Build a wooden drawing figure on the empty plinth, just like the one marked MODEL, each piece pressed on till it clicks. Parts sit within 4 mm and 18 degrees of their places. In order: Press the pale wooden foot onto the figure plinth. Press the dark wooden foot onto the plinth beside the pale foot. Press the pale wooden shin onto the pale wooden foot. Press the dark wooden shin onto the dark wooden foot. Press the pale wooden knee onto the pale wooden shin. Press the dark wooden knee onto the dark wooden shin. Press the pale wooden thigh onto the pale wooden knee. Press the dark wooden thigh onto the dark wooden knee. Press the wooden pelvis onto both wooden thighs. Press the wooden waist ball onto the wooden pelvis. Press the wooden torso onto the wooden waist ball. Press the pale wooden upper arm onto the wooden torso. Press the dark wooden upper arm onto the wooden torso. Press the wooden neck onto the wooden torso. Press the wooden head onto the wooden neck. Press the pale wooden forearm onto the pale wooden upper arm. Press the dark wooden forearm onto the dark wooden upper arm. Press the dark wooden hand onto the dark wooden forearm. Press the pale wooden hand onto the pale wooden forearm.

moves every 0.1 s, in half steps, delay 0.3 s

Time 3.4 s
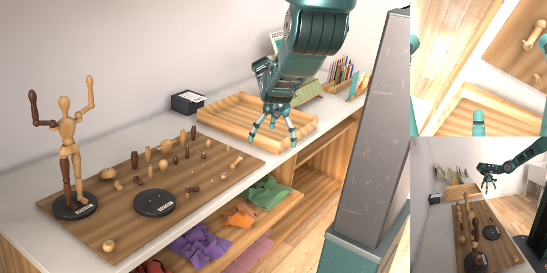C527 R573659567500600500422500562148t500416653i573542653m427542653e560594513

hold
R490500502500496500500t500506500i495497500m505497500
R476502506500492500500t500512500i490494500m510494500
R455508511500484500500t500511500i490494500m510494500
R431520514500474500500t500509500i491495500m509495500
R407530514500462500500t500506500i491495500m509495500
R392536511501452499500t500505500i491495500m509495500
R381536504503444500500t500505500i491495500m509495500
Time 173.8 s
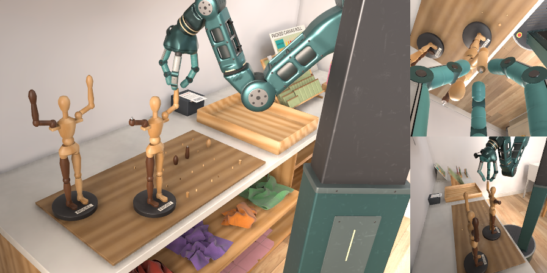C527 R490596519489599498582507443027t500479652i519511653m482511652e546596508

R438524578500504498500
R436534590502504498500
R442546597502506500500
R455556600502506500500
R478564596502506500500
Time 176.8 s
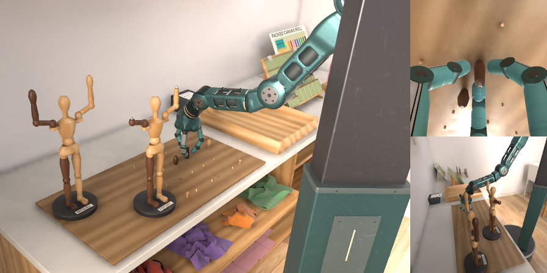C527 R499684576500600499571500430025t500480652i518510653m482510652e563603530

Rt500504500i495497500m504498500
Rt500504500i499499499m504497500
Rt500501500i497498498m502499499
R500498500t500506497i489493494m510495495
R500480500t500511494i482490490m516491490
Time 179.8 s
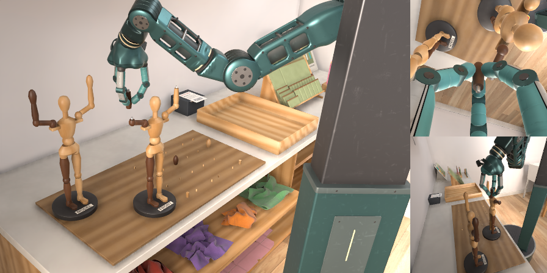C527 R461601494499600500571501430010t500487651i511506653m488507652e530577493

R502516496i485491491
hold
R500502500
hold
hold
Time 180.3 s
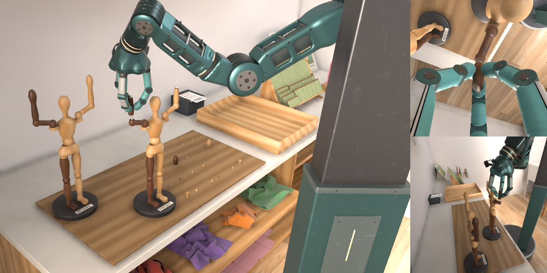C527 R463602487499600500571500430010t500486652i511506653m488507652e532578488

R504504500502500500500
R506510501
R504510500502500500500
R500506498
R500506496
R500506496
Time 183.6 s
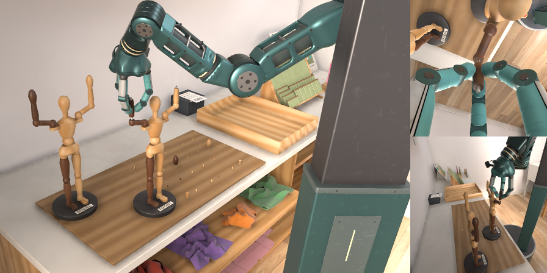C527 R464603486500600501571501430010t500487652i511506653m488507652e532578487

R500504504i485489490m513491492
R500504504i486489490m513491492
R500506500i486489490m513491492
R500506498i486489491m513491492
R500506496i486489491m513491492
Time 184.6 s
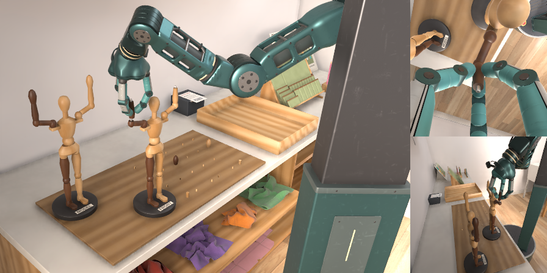C527 R464604487501600508571505430010t500487652i511506652m488507652e532578486

Ri480486486m519488488
Ri480486486m518488488
R502500502i480486486m518488488
R502492502i480486486m518488488
R500488502i480486486m518488488
R500488500t500511494i486489491m512491492
Ri486489491m512491492
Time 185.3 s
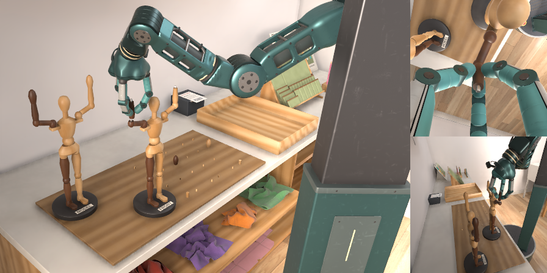C527 R464604487501600508571504430010t500487651i511506652m488507651e532578486

R500500500i486489491m512491493
Ri486489491m513491493
R500500500i486489491m513491493
Ri486489491m513491492
Ri486489491m513491492
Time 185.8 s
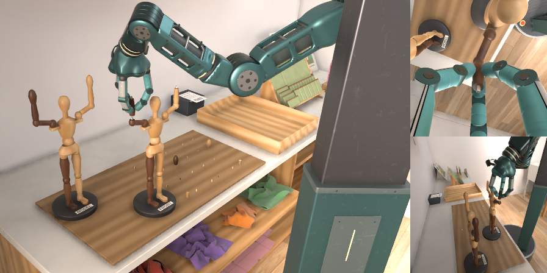C527 R464603487502600508571504430010t500486651i511506652m488507652e532577486

R500500500502500500500i486489491m513491492
R500504502508500497500i486489491m513491492
R500506504512500497500i486489491m513491492
R498506502510500497500i486489491m513491492
R498506500i486489491m513491492
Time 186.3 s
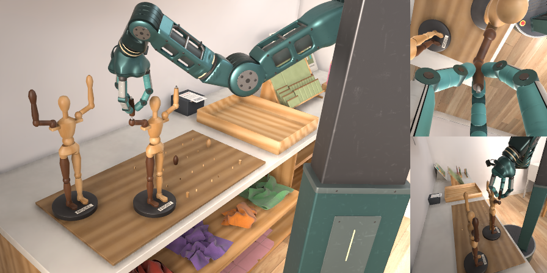C527 R464603487502600508571504430010t500486651i511506652m488507652e532577486

R500506496i486489491m513490492
R502508496i486489491m513490492
R502508498t500512494i485488490m514490491
R500508502t500514493i483487489m516489490
R500508502t500516492i481486487m517488489
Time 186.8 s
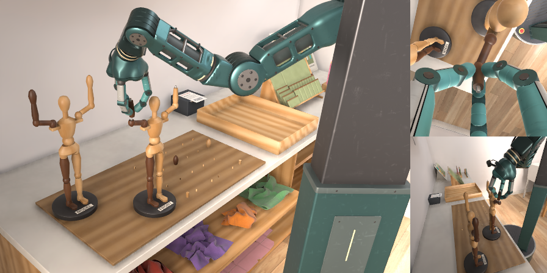C527 R464604488504599514571507430010t500486651i511506652m488507652e531576484

Rt500516491i480485486m518487488
Ri480485486m518487488
Ri481485486m518487488
Ri481485486m518487488
R502500502i481485486m518487488
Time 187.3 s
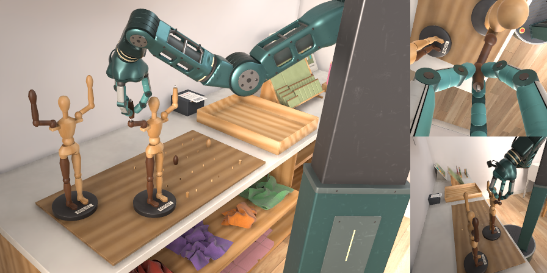C527 R464605487503599514571508430010t500487651i511506652m488507651e532576484

R502494502i481485486m518487488
R500490502i481485486m518487488
R498488502t500511495i487488491m512491493
Ri487488491m512491493
R502500500i487488491m512490493
Rt500512494i487488491m512490492
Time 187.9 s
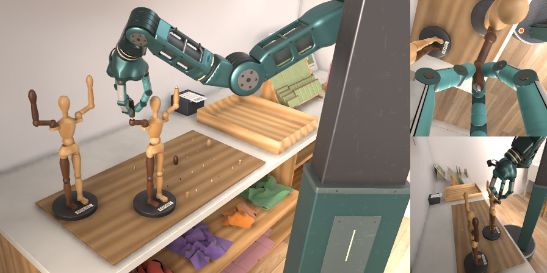C527 R464604487504599514571507430010t500487651i511506652m488507652e531576484

Ri487488491m512490492
Ri487488491m512490492
Ri487488491m512490492
Ri487488491m512490492
R504502502i487488491m512490493
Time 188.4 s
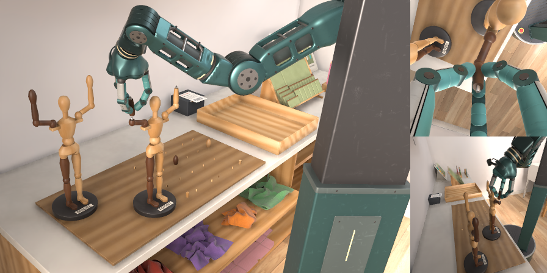C527 R464603487504599514571507430010t500486652i511506652m488507652e531576484

R506504501i487488491m512490493
R504506500i487488491m512490493
R500504498i487488491m512490492
R500506498i487488491m512490492
R500506498i487488491m512490492
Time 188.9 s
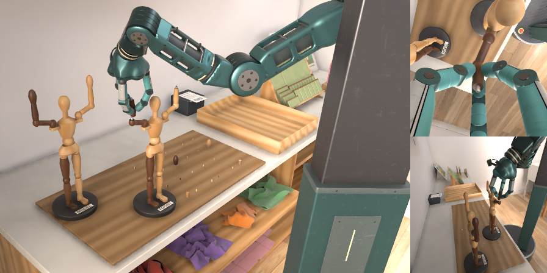C527 R465604488504599514571507430010t500486652i511506652m488507652e532577484

R500506498i487488491m512490492
R500508500t500514493i485487490m514489491
Rt500515492i483485488m516488490
Rt500517491i481484486m518487488
Ri481484486m518487488
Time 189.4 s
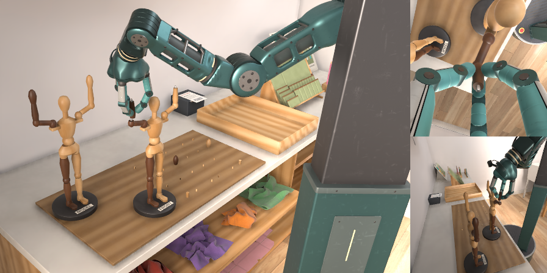C527 R464604487503599514571508430010t500486652i511506652m488507652e532577484

Ri481484486m517487488
R502504502i481484486m517487488
R502498502i481484486m517487488
R500492502i481484486m517487488
R500488500i481484486m517487488
R500488500t500512493i487488491m511491493
Ri487488491m511491493
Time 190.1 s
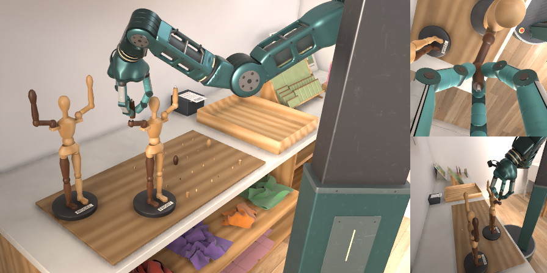C527 R464604487504599514571507430010t500487652i511506652m489507651e532577484

R500500500i487488491m511490493
Ri487488491m511490493
Ri487488491m511490493
Ri487488491m511490493
Ri487488491m511490493
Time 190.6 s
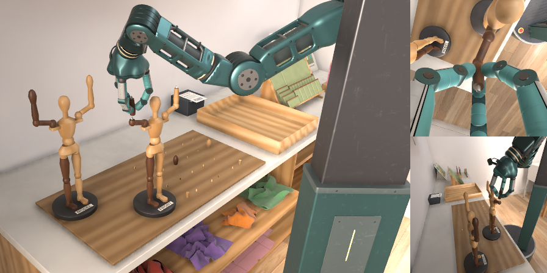C527 R464602487504599514571507430010t500486651i511506653m488507652e531576484

Ri487488491m511490493
R500502504506500497500i487488491m511490493
R501502508510500497500i487488491m511490493
R501504508i487488491m511490493
Ri487488491m511490493
R500504502i487488491m511490493
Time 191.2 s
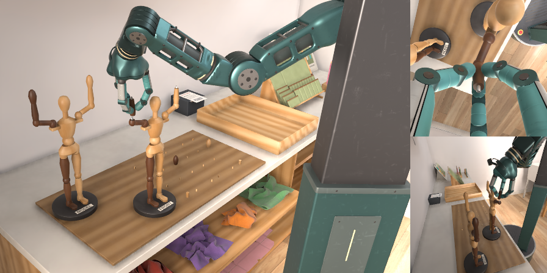C527 R464603488505598517571508430010t500487651i511506653m488507652e531576483

R500506500i487487491m511490493
R500508498i487487491m511490493
R500506496i487487491m511490493
R500504498i487487491m511490493
R500504500i487487491m511490493
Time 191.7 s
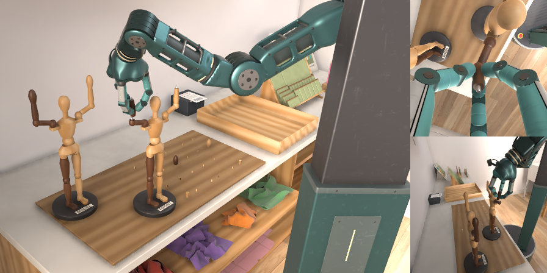C527 R464604488505598518571509430010t500487651i511506653m488507652e531576483

Ri487487491m511490493
Ri487487491m511490494
Ri487487491m511490494
Ri487487491m511490493
Ri487487491m511490493
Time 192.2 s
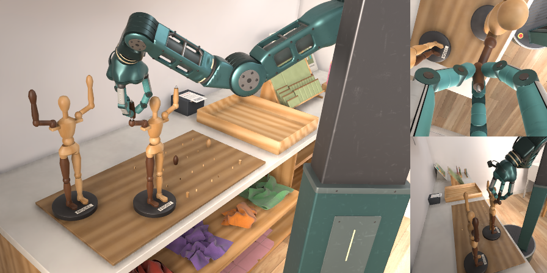C527 R464605488505598518571509430010t500487651i511506653m488507652e532576483

Ri487487491m511490493
R500504500i487487491m511490493
R500508500i487487491m511490493
R500510500i487487491m511490493
R502508500i487487491m511490493
R502508502t500514493i485486489m513489491
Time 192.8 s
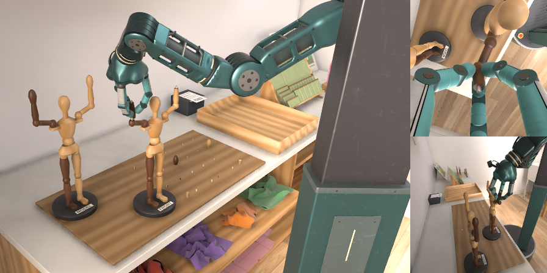C527 R464606488505598518571509430010t500487651i511506653m488507652e532577483

Rt500516492i483485488m515487490
Rt500517491i481483486m517486488
R502506502502500498500i481483486m517486488
Ri482483486m517486489
Ri482484486m517486488
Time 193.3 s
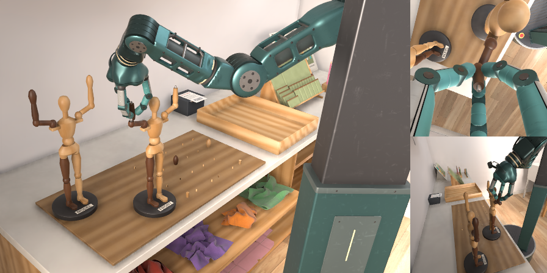C527 R464606488504598518571510430010t500487651i511506653m488507652e532577483

Ri482483486m516486488
R500508502i482483486m516486489
R500510502i482483486m516486489
Ri482483486m516486489
Ri482483486m516486489
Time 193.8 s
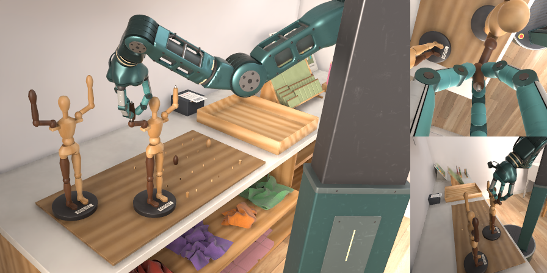C527 R464606488505598519571510431010t500487651i511506652m489507651e532577483

Ri482483486m516486489
R502510502i482483486m516486489
Ri482483486m516486489
Ri482483486m516486489
R502508502i482483486m516486489
R502502502i482483486m516486489
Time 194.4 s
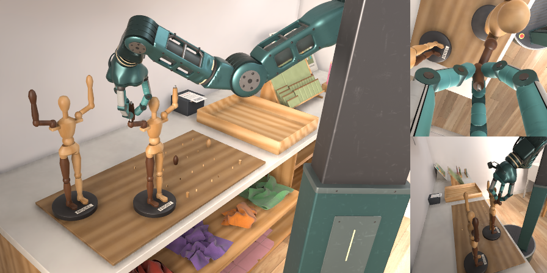C527 R464607488505598519571510430010t500487651i511506652m489507651e532577483

R502494502i482483486m516486489
R502490502i482483486m516486489
R500486502t500515492i485485488m513488491
R500486500t500513494i488487491m509490494
R502490500t500513493i488487491m509490494
R502490500i488487491m510490494
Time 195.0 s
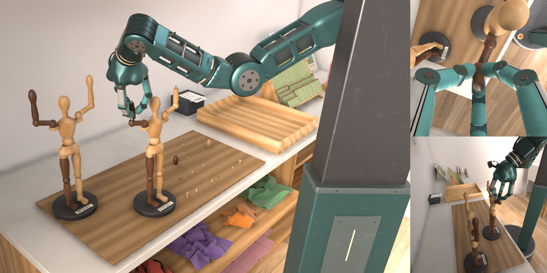C527 R464605488505598519571510430010t500487651i511506652m488507652e531576483

R500490500i488487491m510490493
Ri488487491m510490493
R500502500i488487491m510490493
Ri488487491m510490493
Ri488487491m510490493
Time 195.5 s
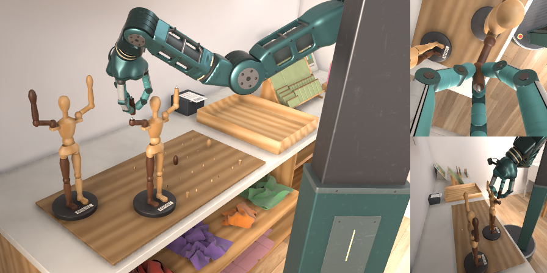C527 R464602488505598519571510431010t500487651i511506653m488507652e531575483

Ri488487491m510490493
Ri488487491m510490493
Ri488487491m510490493
R500502502496500500500i488487491m510490493
R500504504494500499500i488487491m510490493
R502506502i488487491m510490493
R502506500498500500500i488487491m510490493
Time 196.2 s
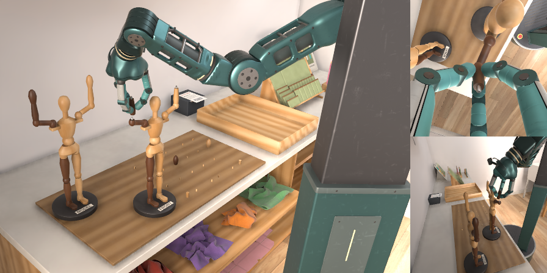C527 R464603488505598519571510430010t500487651i511506653m488507652e531575483

R500508498i488487491m510490493
R500506498i488487491m510490493
R500506498i488487491m510490493
R500504498i488487491m510490493
Ri488487491m510490493
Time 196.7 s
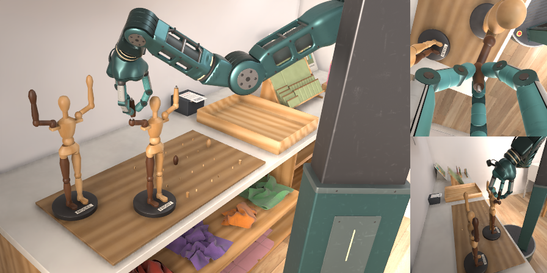C527 R464604488506599516571507430010t500487651i511506653m488507652e531576484

Ri488487491m510490493
Ri488487491m510490493
Ri488487491m510490493
Ri488487491m510490493
R500504500i488487491m510490493
R500506500i488487491m510490493
Ri488487491m510490493
Ri488487491m510490494
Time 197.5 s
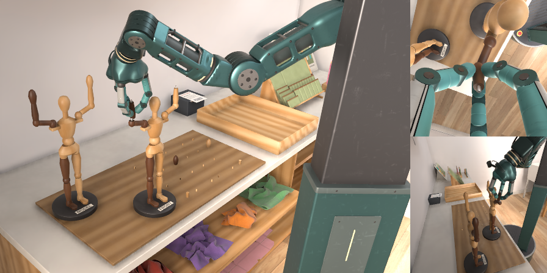C527 R464605488506599516571507430010t500487651i511506653m488507652e531576484

Ri488487491m510490494
Ri488487491m510490493
Ri488487491m510489493
R500502502i488487491m510489493
R500504504i488487491m510490493
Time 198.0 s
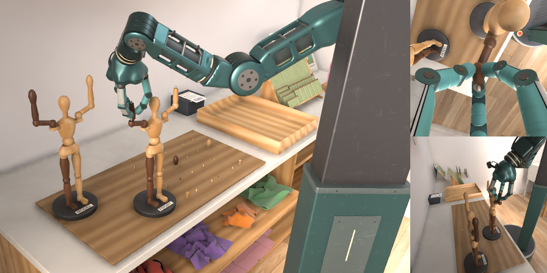C527 R464606488506599516571507430010t500487651i511506653m488507652e531576484

R500506504i488487491m510490493
R502508502t500514492i487486490m511489492
Rt500516491i485485488m513488491
Rt500517491i483483487m515486490
R500506502t500517490i482483486m516486489
